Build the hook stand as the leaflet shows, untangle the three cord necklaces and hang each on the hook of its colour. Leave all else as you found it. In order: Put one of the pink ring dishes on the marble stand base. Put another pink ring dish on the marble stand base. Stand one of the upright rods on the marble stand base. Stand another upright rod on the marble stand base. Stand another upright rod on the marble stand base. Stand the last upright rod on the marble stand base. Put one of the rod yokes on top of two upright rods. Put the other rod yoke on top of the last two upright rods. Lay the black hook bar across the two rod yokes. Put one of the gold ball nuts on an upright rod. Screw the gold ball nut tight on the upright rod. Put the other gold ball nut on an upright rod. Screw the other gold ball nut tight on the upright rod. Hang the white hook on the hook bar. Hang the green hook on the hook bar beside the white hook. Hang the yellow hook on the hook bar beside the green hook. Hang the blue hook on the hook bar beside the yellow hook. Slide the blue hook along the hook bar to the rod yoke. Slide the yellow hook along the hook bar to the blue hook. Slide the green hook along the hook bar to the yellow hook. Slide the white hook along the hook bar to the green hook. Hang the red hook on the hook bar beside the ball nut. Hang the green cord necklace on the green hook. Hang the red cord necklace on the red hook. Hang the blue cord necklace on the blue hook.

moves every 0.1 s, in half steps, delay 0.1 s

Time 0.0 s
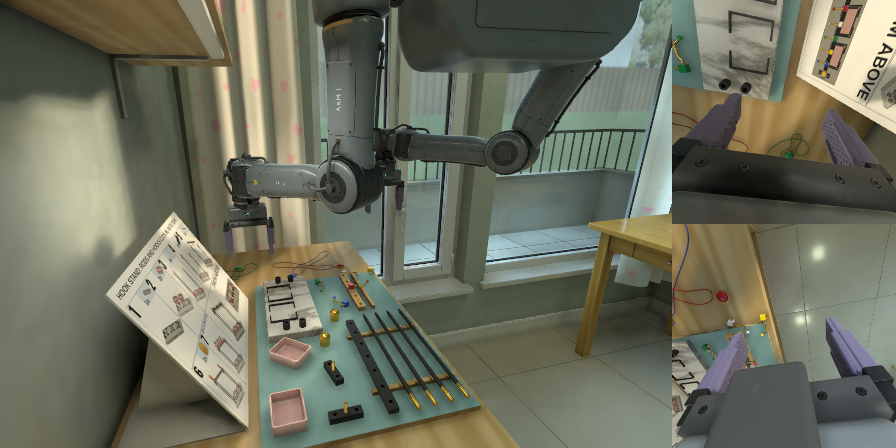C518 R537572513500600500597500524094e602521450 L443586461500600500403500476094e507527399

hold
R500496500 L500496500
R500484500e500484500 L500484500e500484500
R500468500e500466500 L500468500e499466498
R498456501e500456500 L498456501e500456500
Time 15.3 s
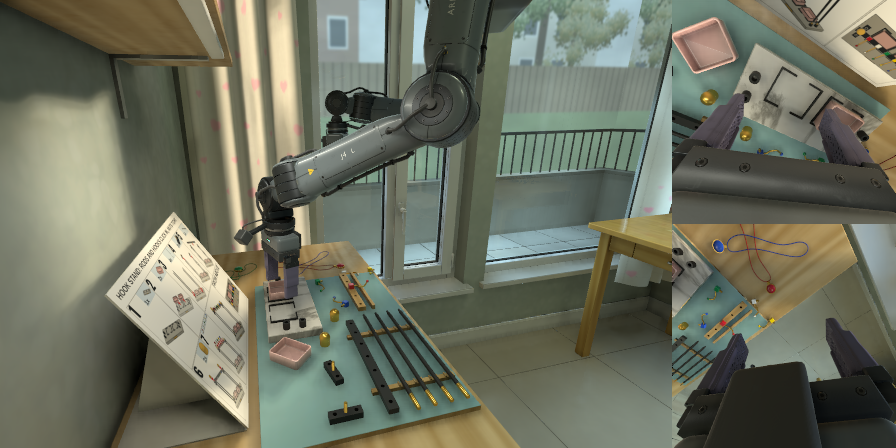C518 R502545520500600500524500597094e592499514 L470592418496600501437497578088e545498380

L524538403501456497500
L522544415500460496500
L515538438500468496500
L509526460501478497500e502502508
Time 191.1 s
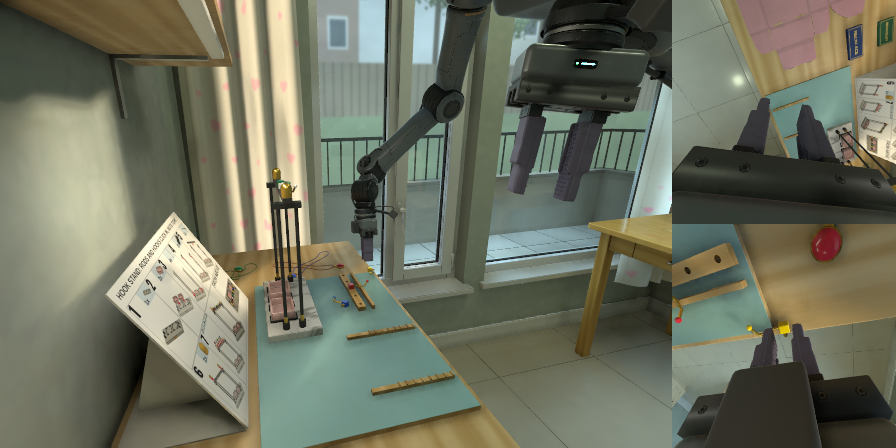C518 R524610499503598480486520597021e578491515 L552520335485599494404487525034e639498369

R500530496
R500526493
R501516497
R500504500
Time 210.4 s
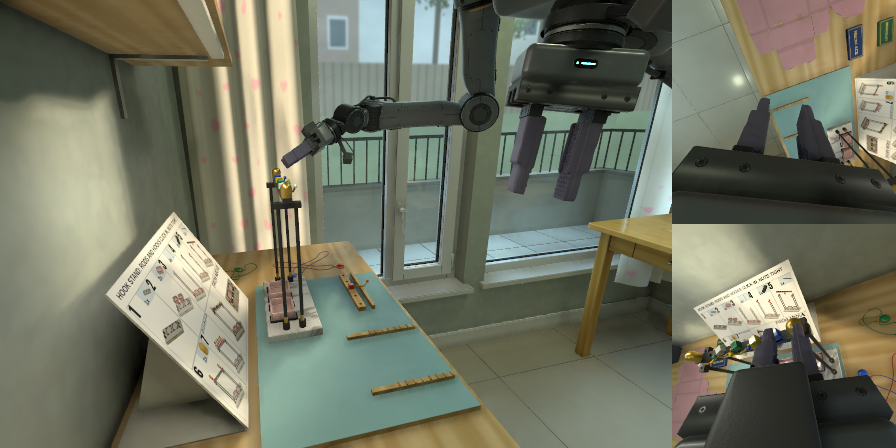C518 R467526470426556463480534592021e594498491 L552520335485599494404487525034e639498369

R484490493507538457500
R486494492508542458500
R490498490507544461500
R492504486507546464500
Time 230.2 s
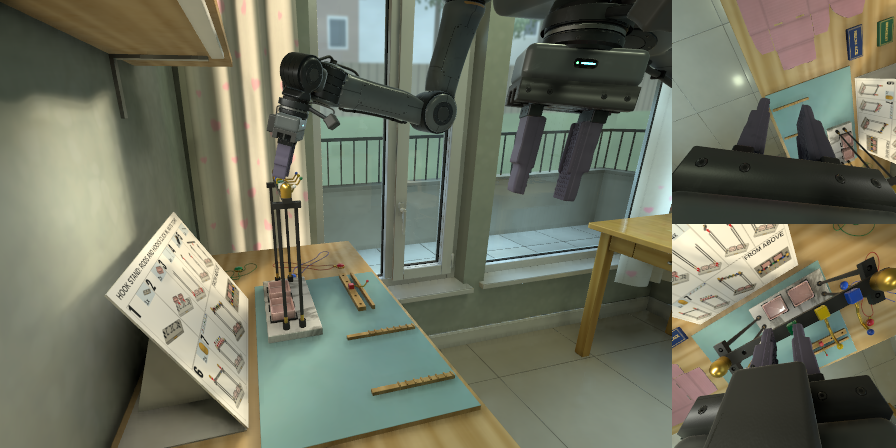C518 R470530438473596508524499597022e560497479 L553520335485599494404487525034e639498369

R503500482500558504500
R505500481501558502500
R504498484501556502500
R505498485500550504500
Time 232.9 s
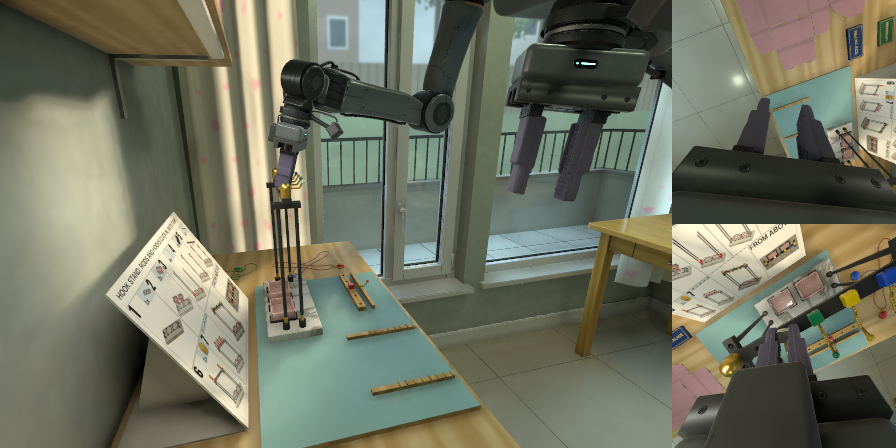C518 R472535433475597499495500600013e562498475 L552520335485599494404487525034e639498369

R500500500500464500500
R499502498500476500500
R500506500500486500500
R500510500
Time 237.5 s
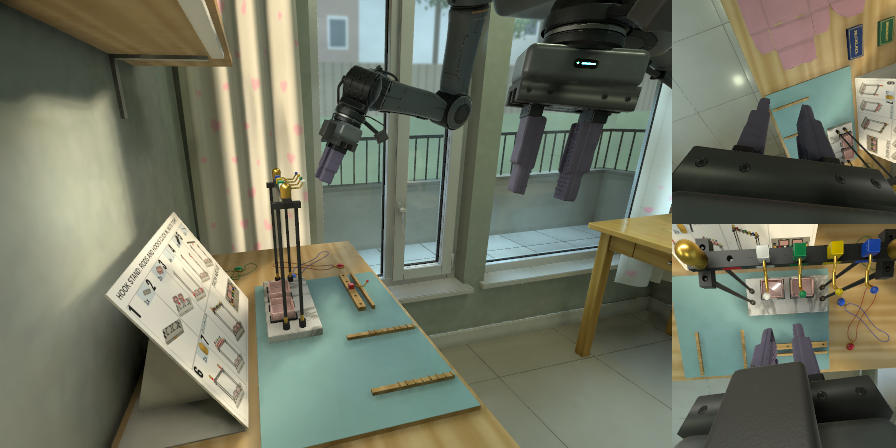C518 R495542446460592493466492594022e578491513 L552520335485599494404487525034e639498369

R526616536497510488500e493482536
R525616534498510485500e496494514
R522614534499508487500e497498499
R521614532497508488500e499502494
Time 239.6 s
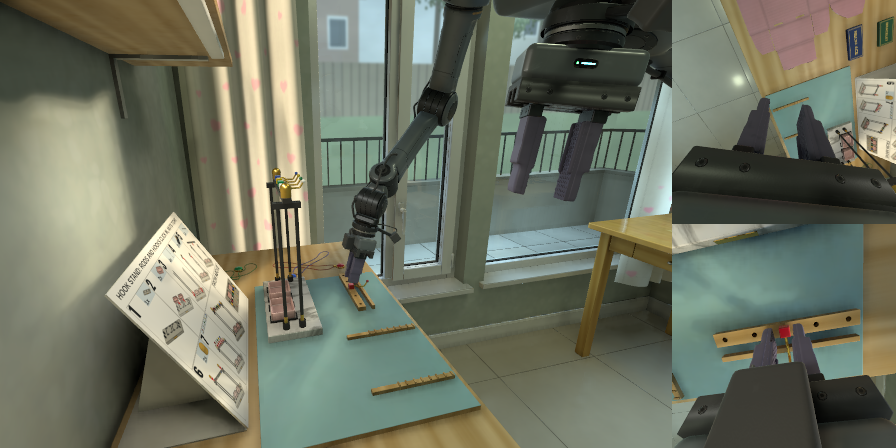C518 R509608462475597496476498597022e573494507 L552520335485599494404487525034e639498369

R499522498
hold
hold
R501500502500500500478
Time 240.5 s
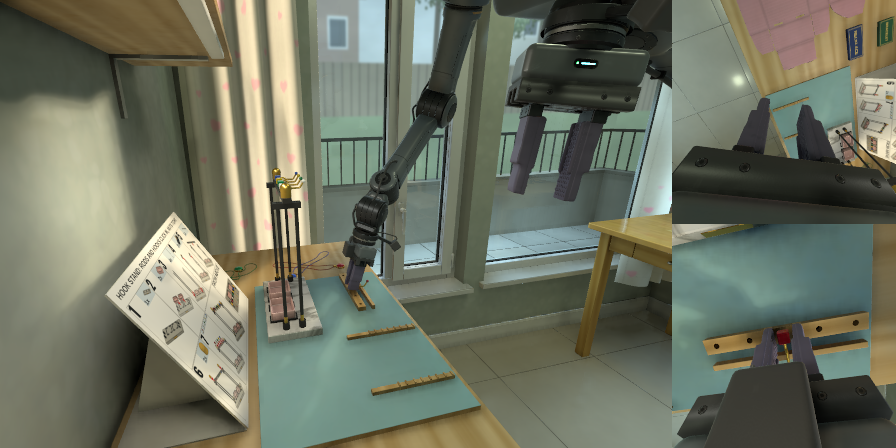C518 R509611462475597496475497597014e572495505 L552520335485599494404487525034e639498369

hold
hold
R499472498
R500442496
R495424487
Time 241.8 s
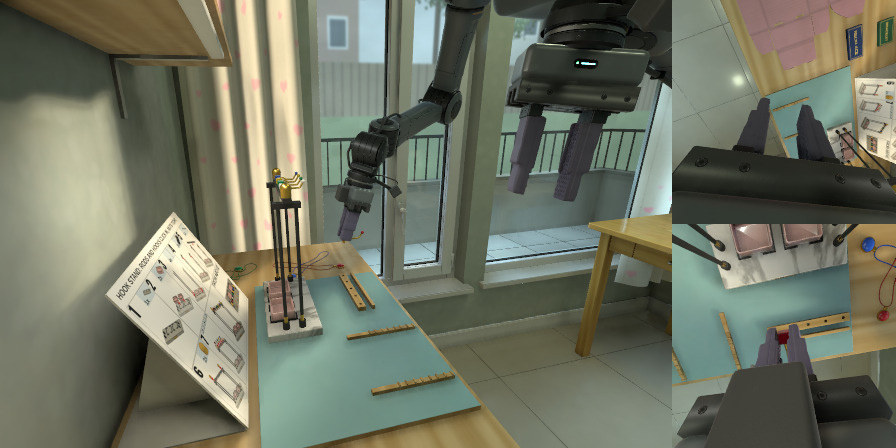C518 R504565444472596498477495597013e578494508 L552520335485599494404487525034e639498369

R483400443498500501500
R478402446
R471406450499500498500
R462416455
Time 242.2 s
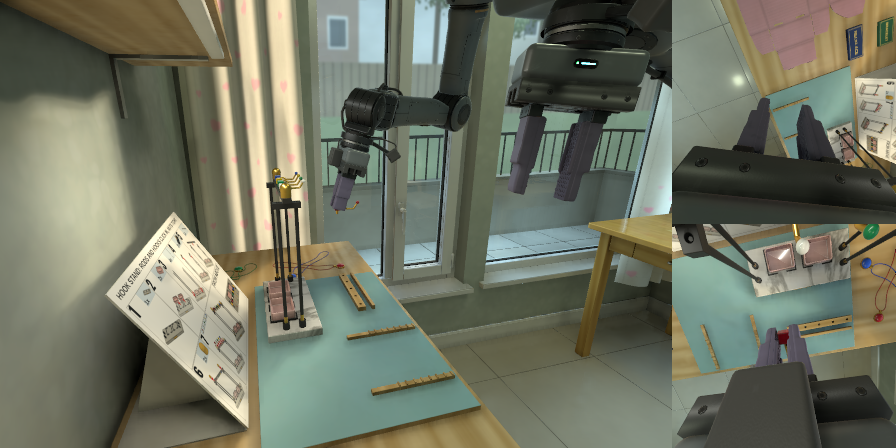C518 R498540430472596497477496597013e579499492 L552520335485599494404487525034e639498369

R456432463498500497500
R448454479498498497500
R443472489496496498500
R436486493
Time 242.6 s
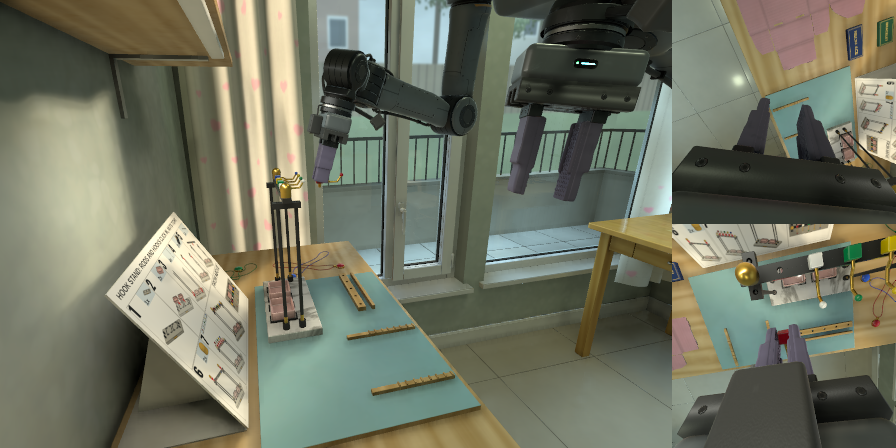C518 R489530425475597495476498597013e573500475 L552520335485599494404487525034e639498369

R435496492499498498500
R443506489
R457512490
R476510495
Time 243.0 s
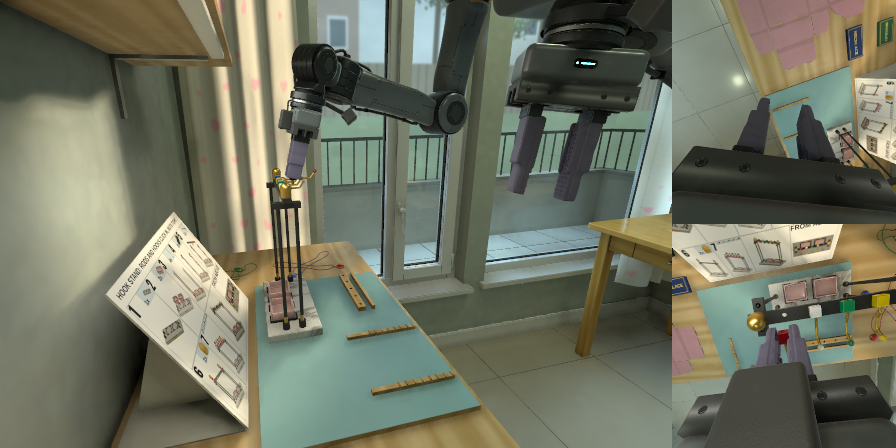C518 R475530423476597494475499597013e563498470 L552520335485599494404487525034e639498369

hold
hold
hold
hold
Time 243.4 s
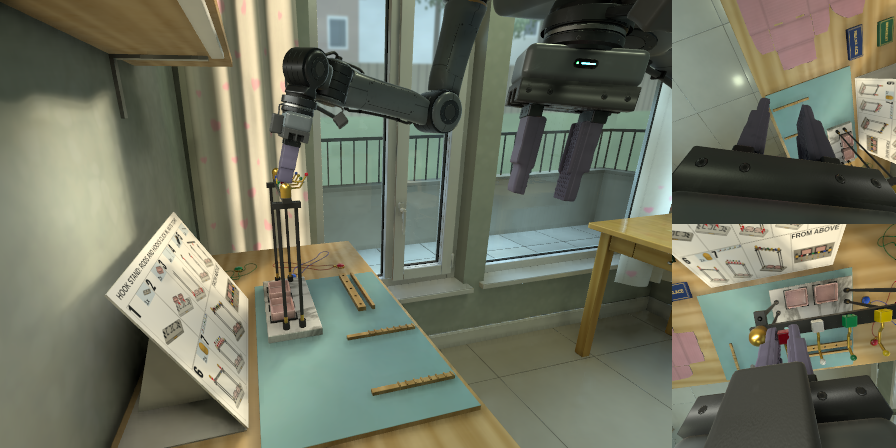C518 R474530423476597494475500597013e562498470 L552520335485599494404487525034e639498369

R500504500
R498510501500502500500
R499512503
R499512503
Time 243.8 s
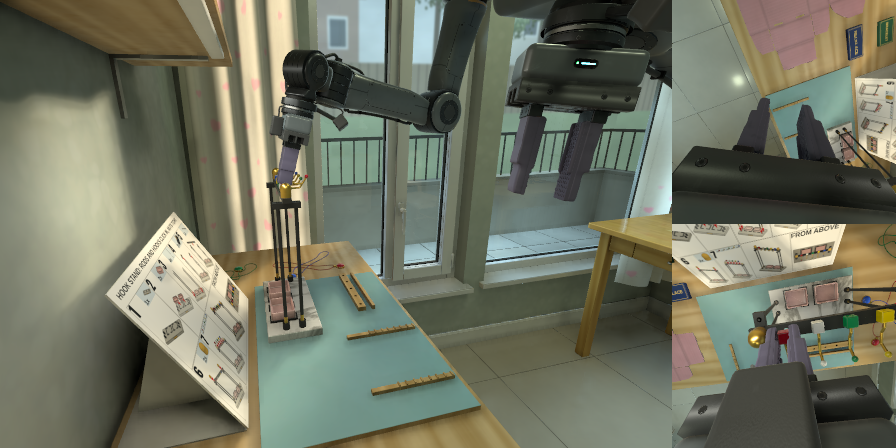C518 R474532423475597494476499597013e562498471 L552520335485599494404487525034e639498369

R500512500
R500512500
R500510500
R500512500
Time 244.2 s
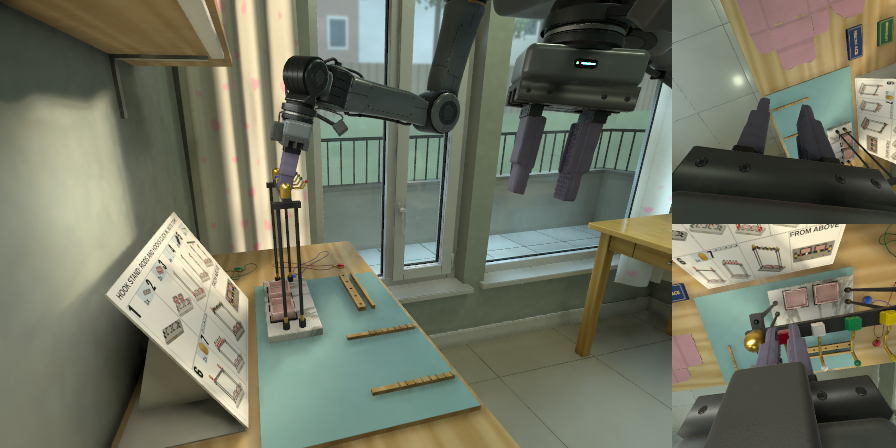C518 R474535423475597494476499597013e562498472 L552520335485599494404487525034e639498369

R502512499
R503510501
R503514501
R503518501500502500500
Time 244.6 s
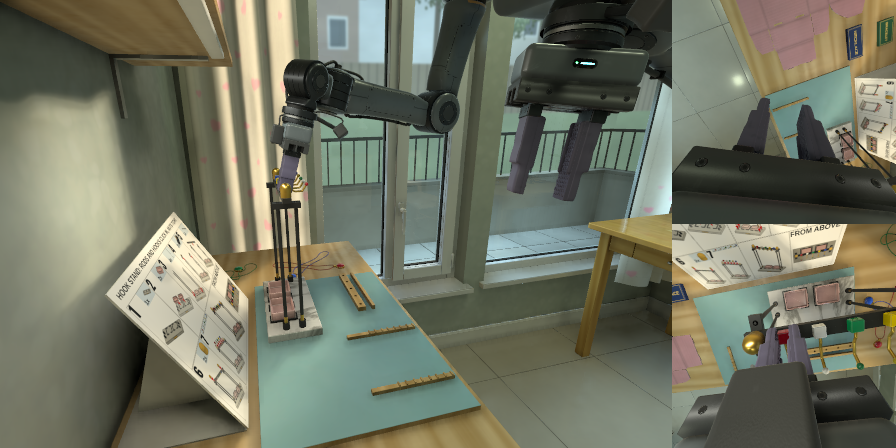C518 R474535423475597494476500597013e562498473 L552520335485599494404487525034e639498369

hold
R505518501
hold
hold
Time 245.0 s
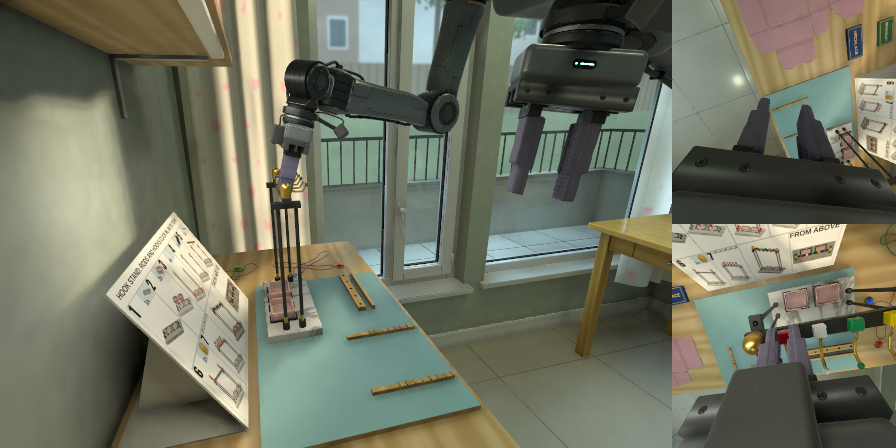C518 R474535423474596494476500597013e563498474 L552520335485599494404487525034e639498369

R502510499
R501502497501498497510
R501500497499498498506
hold
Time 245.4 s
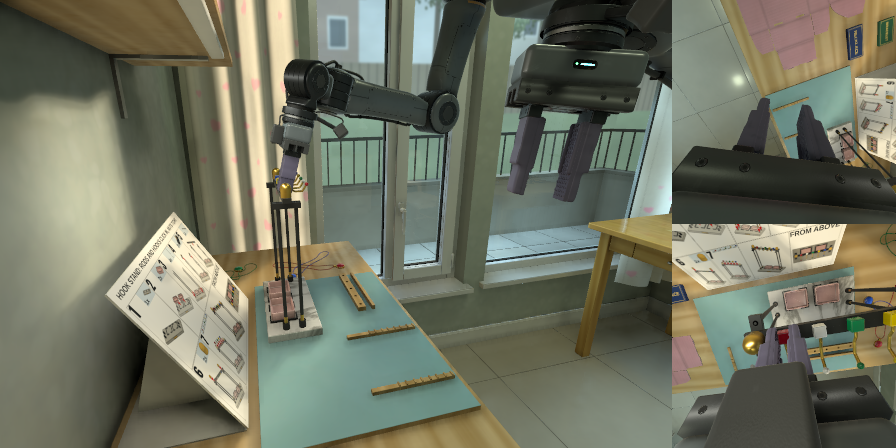C518 R474535423475597494476500597013e562498473 L552520335485599494404487525034e639498369

R499500498500500500500
R500498500
R500490500
R500480500
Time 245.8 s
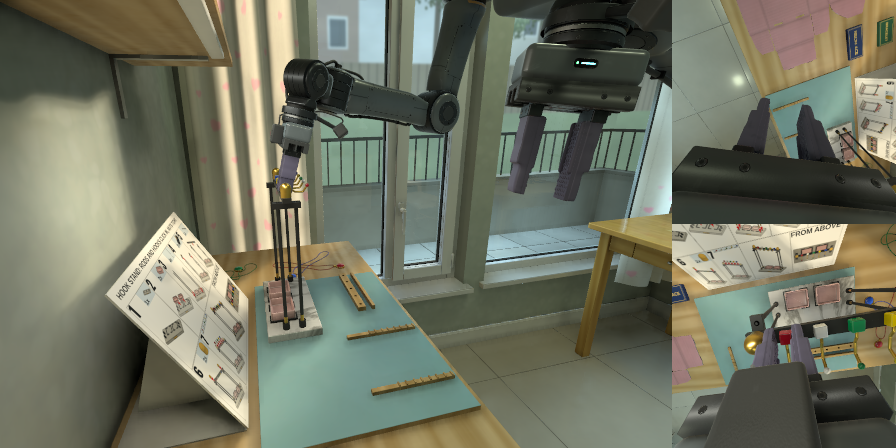C518 R474535423475597494476500597019e562498472 L552520335485599494404487525034e639498369

R500478500
R499482498500500500481
R495492499
R487498498
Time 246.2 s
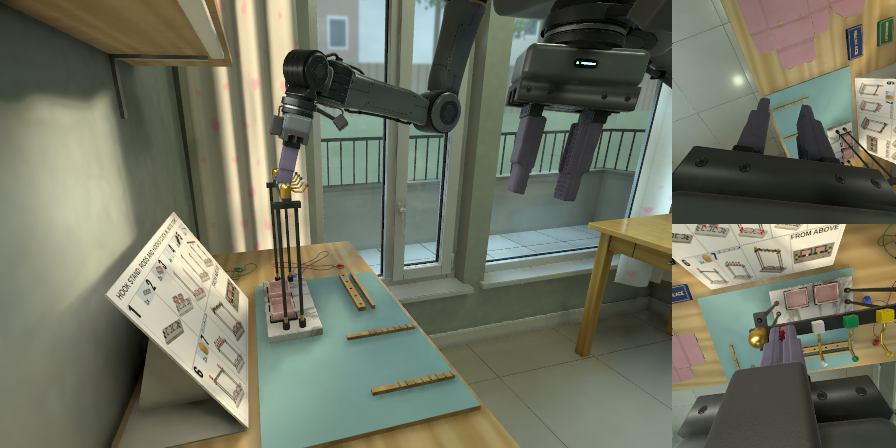C518 R473531422475597494476500597000e562498470 L552520335485599494404487525034e639498369

R485502497
R485502497
hold
R498502501
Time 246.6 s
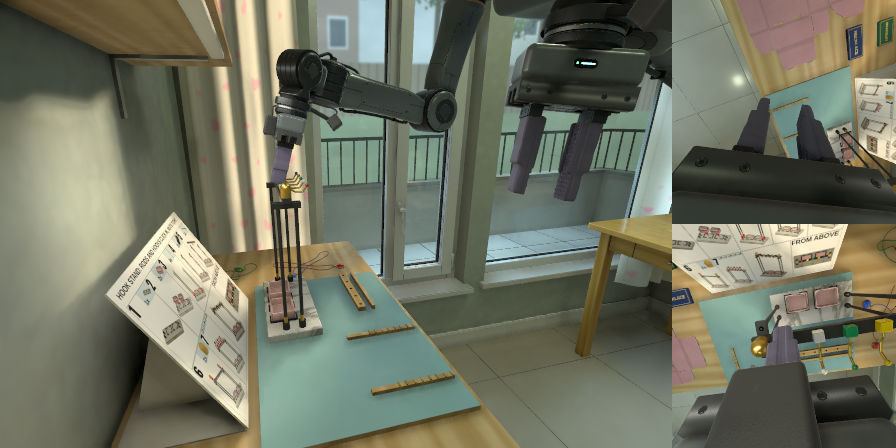C518 R470531422475597494476500597000e559497470 L552520335485599494404487525034e639498369

R500510500
R500516500
R503518501
R506524503
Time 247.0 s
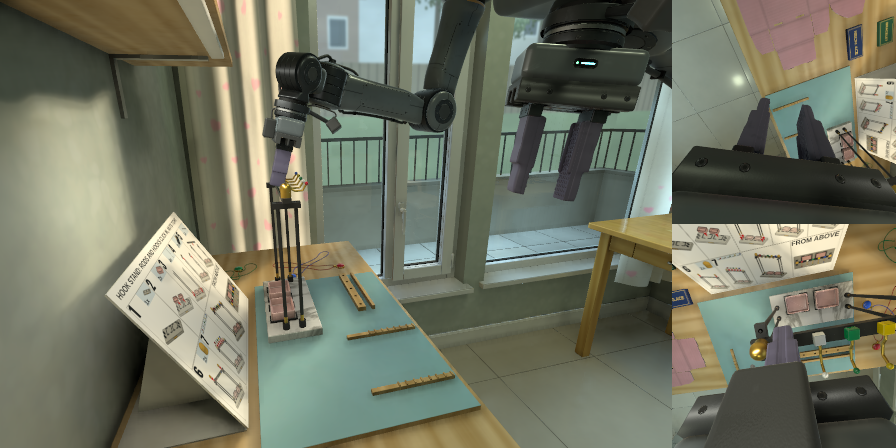C518 R470532422475597494476500597000e559497471 L552520335485599494404487525034e639498369

hold
R508524502
hold
hold
R508528502
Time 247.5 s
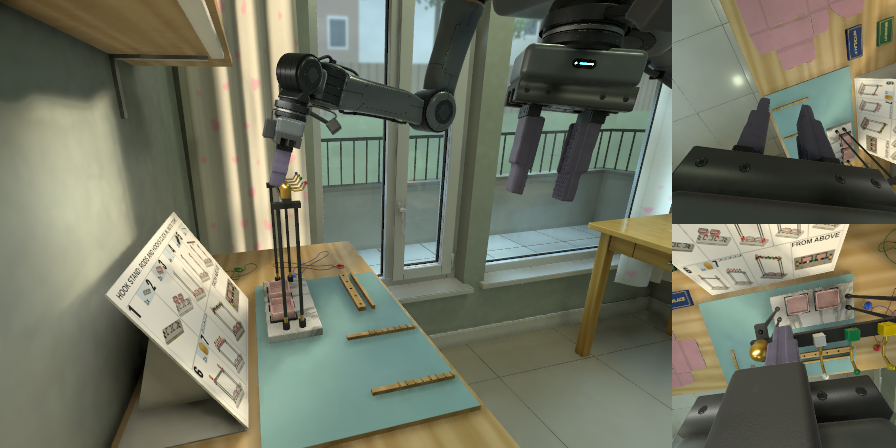C518 R470533422474596494476500597000e560497471 L552520335485599494404487525034e639498369

R509530504
hold
hold
hold
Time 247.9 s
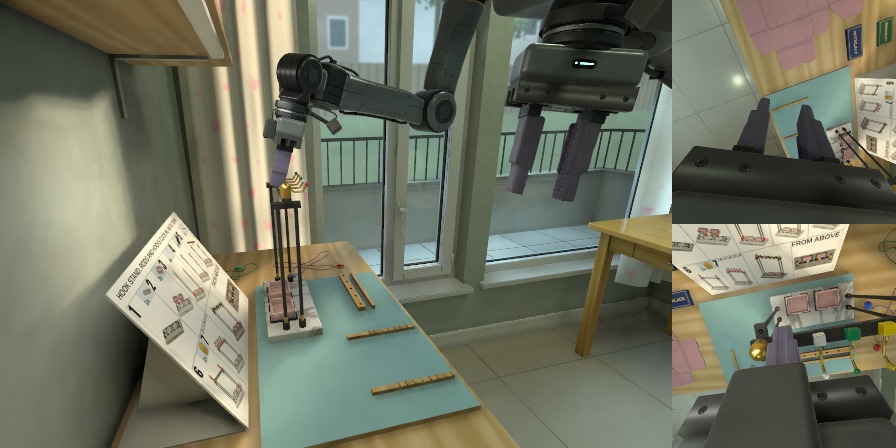C518 R470533422474596494476500597000e560497471 L552520335485599494404487525034e639498369

R505512501
R505498501
R507490505
R513486511
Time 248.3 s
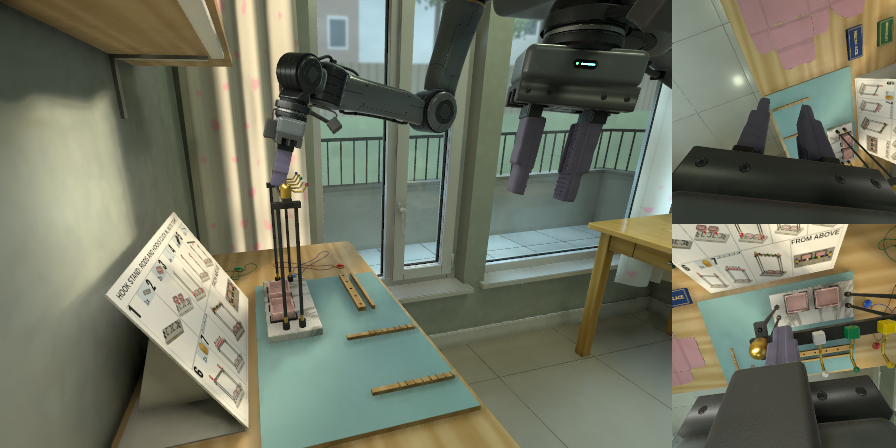C518 R471531423475597494476500597000e560498470 L552520335485599494404487525034e639498369

R533492525
R554498541
R574502556
R584502565e600508521
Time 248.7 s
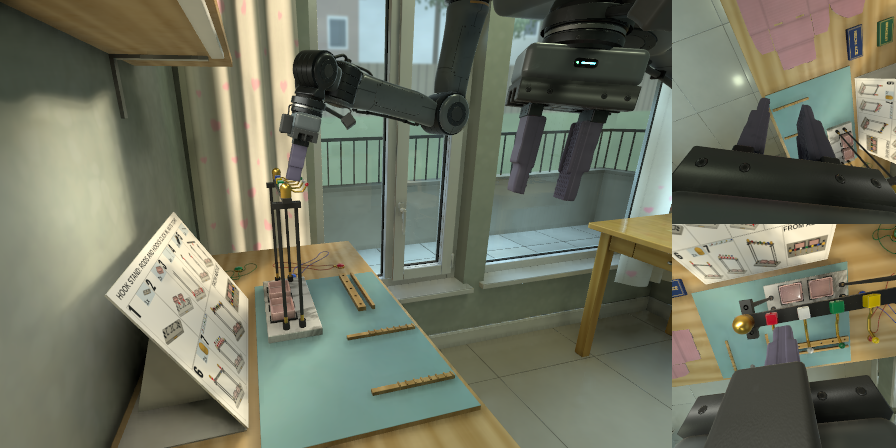C518 R485531433475597494476500597000e573500474 L552520335485599494404487525034e639498369

R589502569
R589500569
R588500567
R583502563
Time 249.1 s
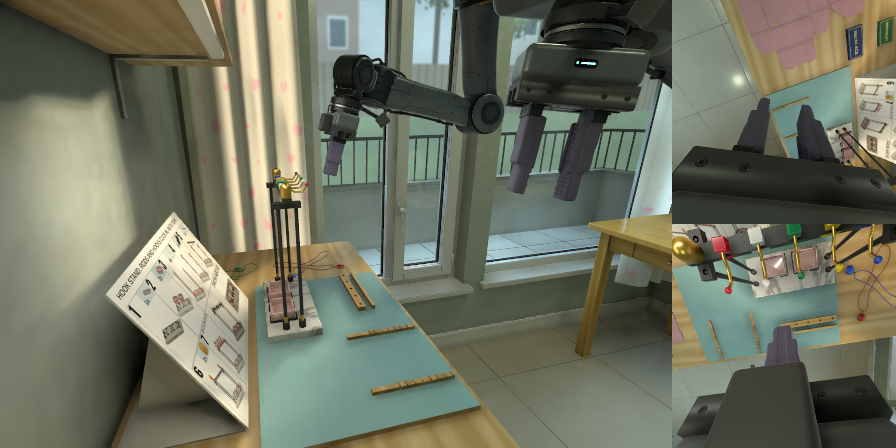C518 R502531446475597494476500597000e597498478 L552520335485599494404487525034e639498369

R563502549
R542502533
R519500517
hold
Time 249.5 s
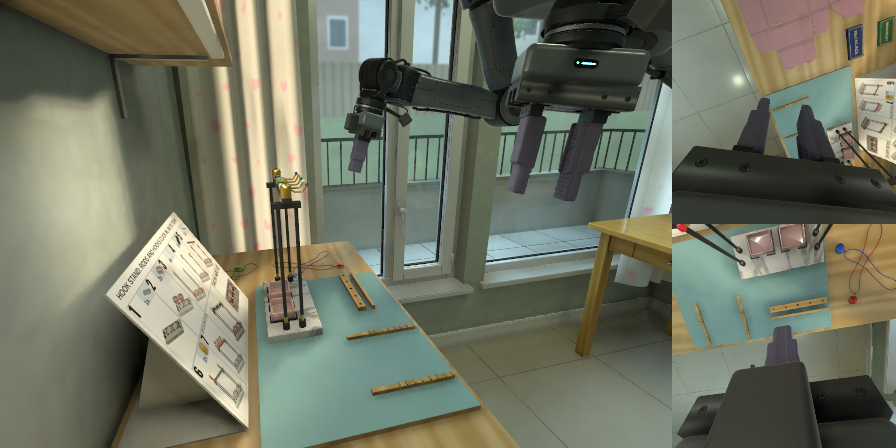C518 R512531454475597494476500597000e610495478 L553520335485599494404487525034e639498369

hold
hold
B500499500
B503495500
B508487499
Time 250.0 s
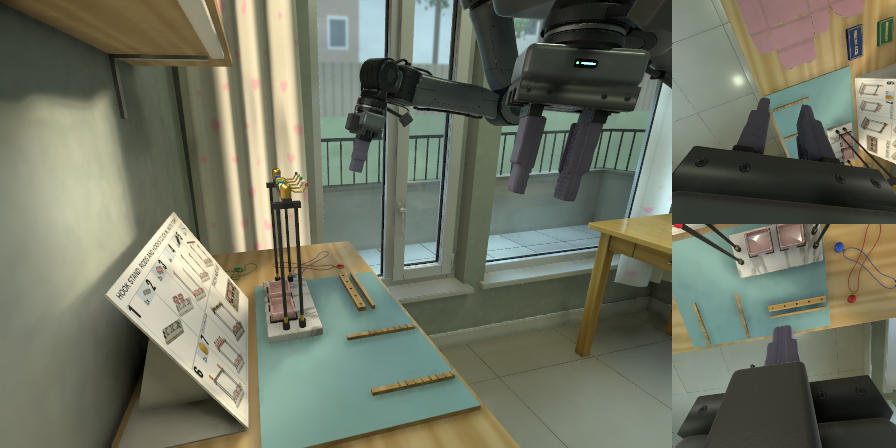C518 R512531454475597494476500597000e609495479 L552520335485599494404487525034e639498370

B514477499
B519468499
B524461499
B528455499
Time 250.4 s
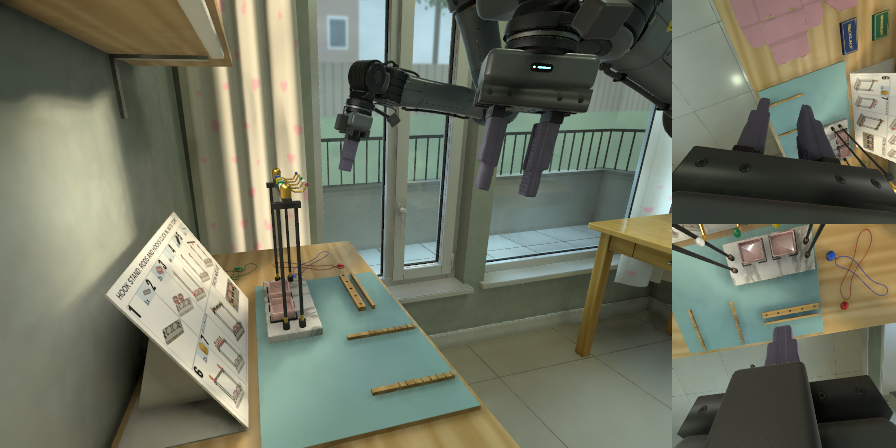C518 R502531462475597494476500597000e598495488 L542520343485599494404487525034e627498379

B531450499
B533446499
B534444498
R500500500 B534444498
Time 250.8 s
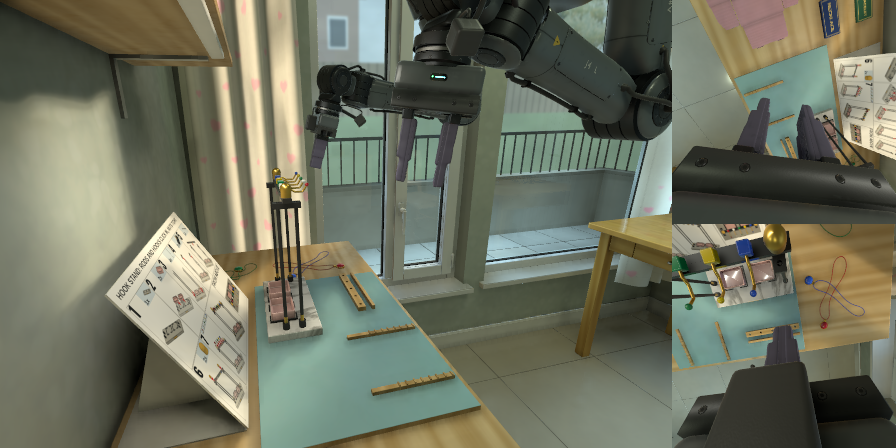C518 R481531479475597494477500597000e576495505 L521520360485599494404487525034e605498396

B533445499
B531448499
B529453499
B525459499
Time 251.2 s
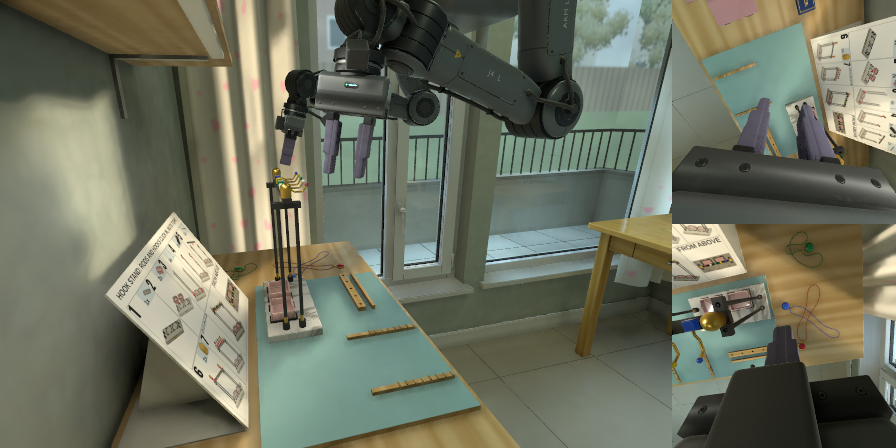C518 R457531499475597495477500597000e556495522 L496520380485599494404487526034e584498412

B521466499
B516473499
B511482499
B505492500
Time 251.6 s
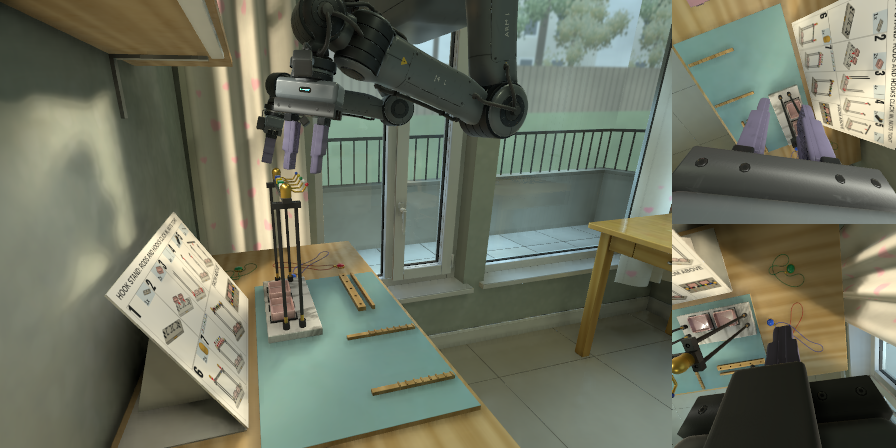C518 R446531507475597494477500597000e544495531 L485520388485599494404487526034e572498421

hold
hold
hold
hold
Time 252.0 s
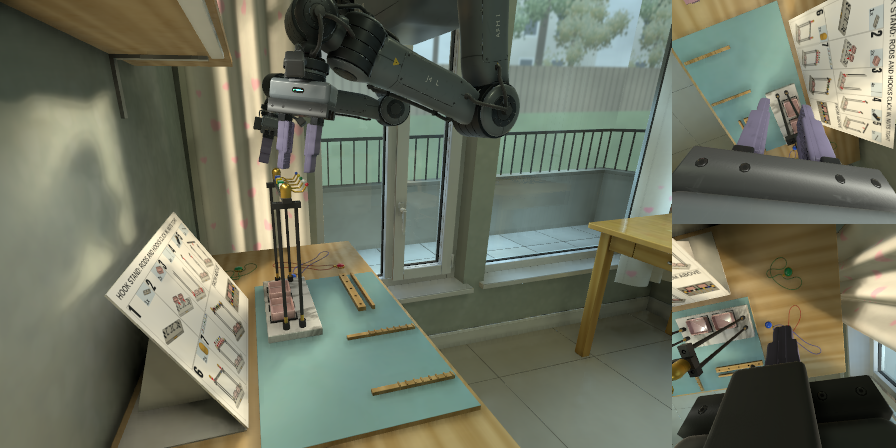C518 R446531508475597494477500597000e544495531 L485520388485599494404487526034e572498421

hold
R495524499502490499514 L509500479
R489552497504480495500 L515500459
R482580497505470493500 L516500456
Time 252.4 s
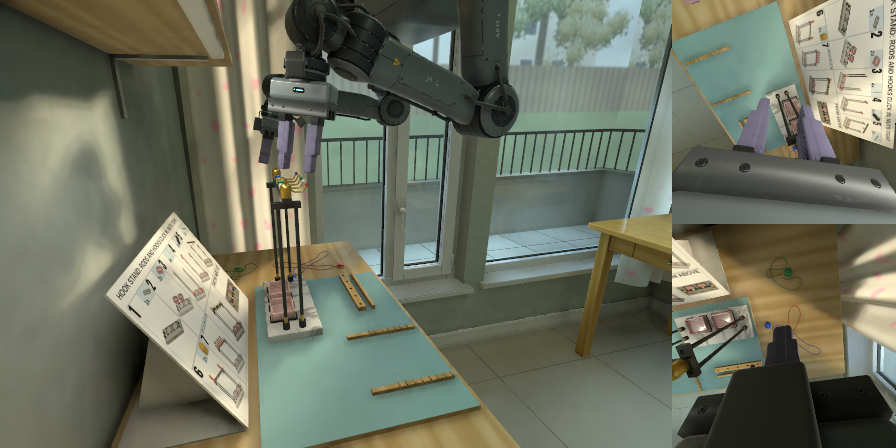C518 R445536508477597494470499595000e542495532 L486520384485599494404487526034e571498423

R477598497507462492500 L514500464
R477608497508456491500 L507500480
R477610497508456491500
R476610495507456492500 L500500500
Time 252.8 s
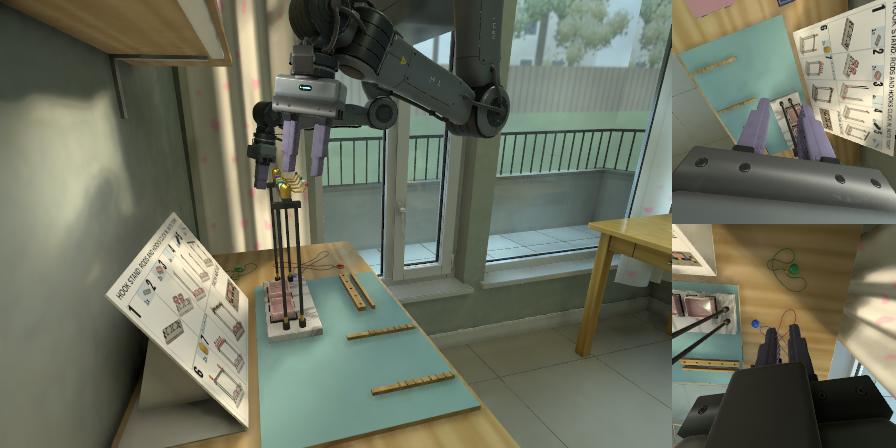C518 R440560507486599494442497581014e530498539 L488520379485599494404487526034e569498425

R477610497507456492500
R477610497507456492500
R477608497507458492500
R478604499507460492500
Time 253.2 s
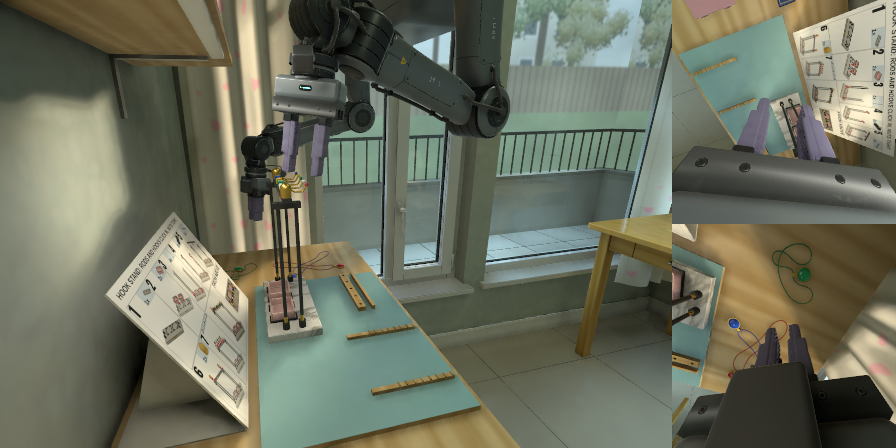C518 R435581506493600496420497561014e510498546 L488520379485599494404487526034e570498425

R481596499508462493500
R484572500506472494500
R491546501504482495500
R497522499
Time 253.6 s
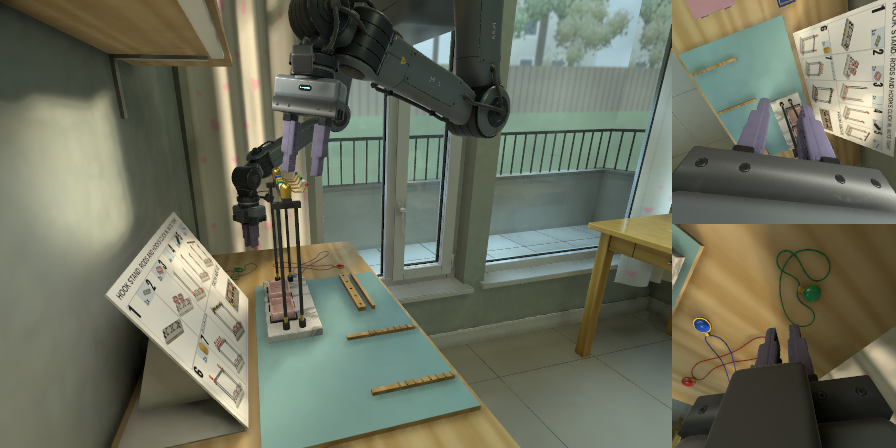C518 R431599506499600500408500539014e494497544 L488520379485599494404487526034e570498425

R501508502500496500500
R501500502500498500500
hold
R501500497
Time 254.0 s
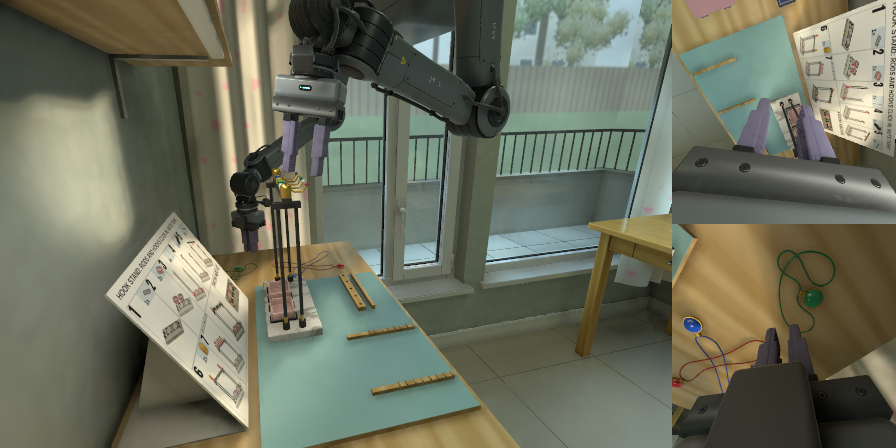C518 R431601506500600500407500536014e494496544 L488520379485599494404487526034e570498425

R501504497
R501522497500496500500
R501542497500494500500
R501550497500494500500
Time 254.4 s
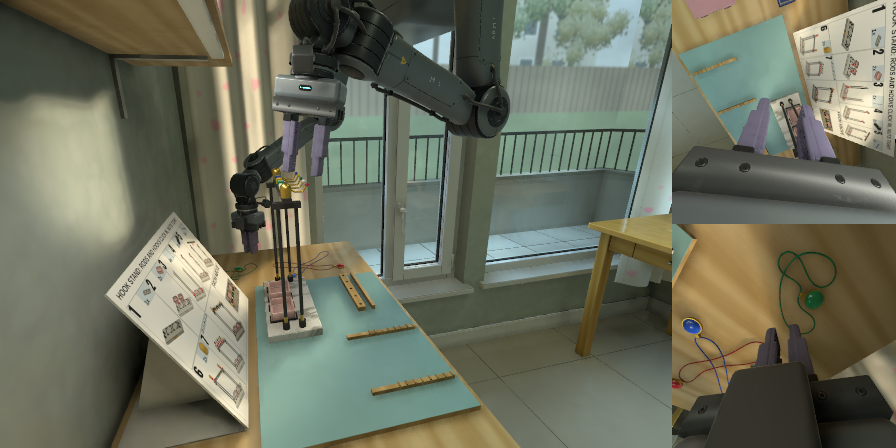C518 R431606506500600500406500534014e491496541 L488520379485599494404487526034e570498425

R501548497500494500500
R500542500500496500500
R500536500
R499530498
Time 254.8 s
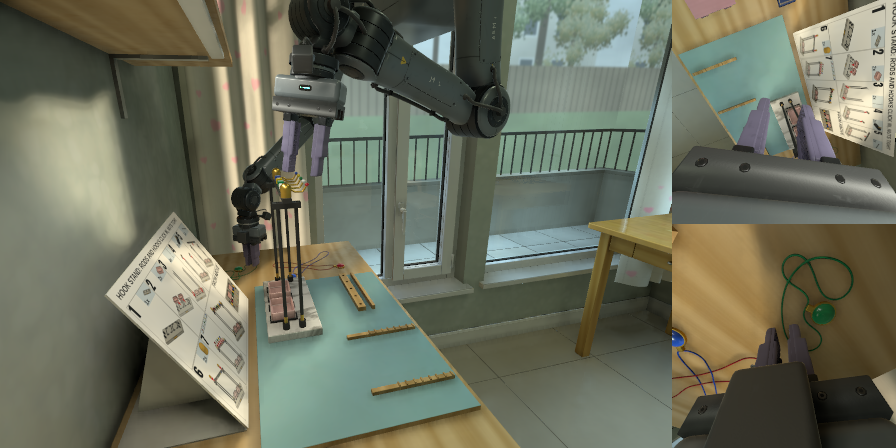C518 R431616505500600500405500531014e484494534 L488520379485599494404487526034e570498425

R499522498
R500510500
hold
R501504502500498500486
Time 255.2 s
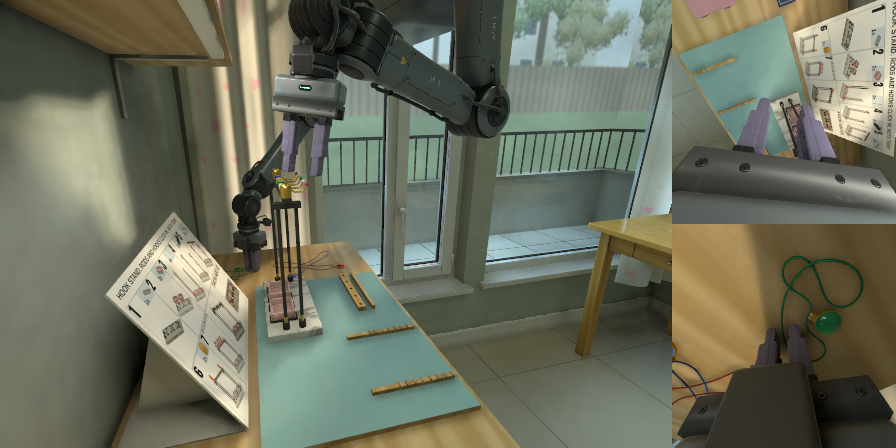C518 R431618505500600500405500531014e481493530 L488520379485599494404487526034e570498425

hold
hold
hold
hold
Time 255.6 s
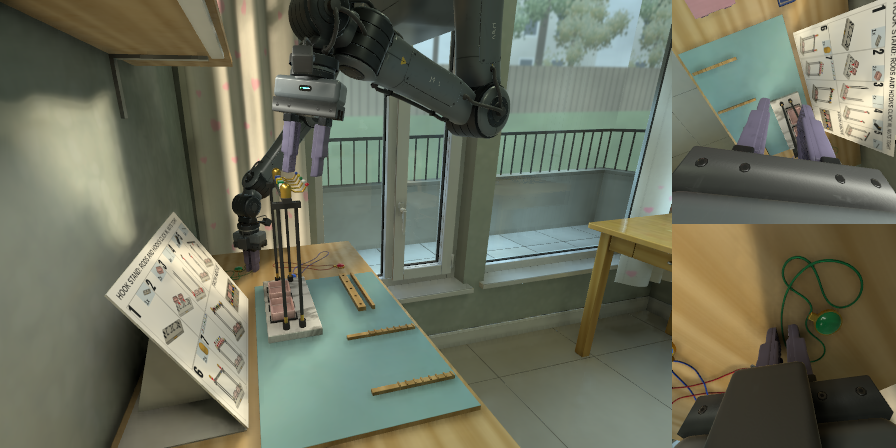C518 R431618505500600500405500531001e481493530 L488520379485599494404487526034e570498425

hold
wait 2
R500480500
R497454499499500503500
R486428504498502513500
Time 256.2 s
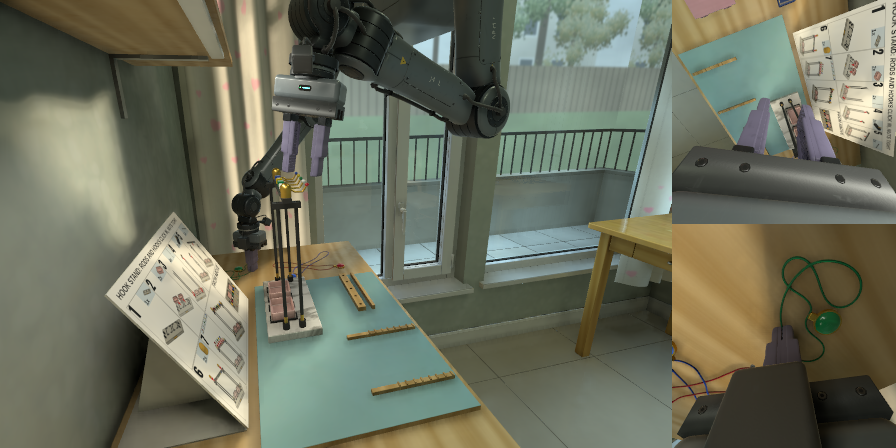C518 R430613505499600500405499531000e485495536 L488520379485599494404487526034e569498425

R478412501495500519500 L500500500
R474398499493500520500
R472388500495500519500
R472384500496500516500
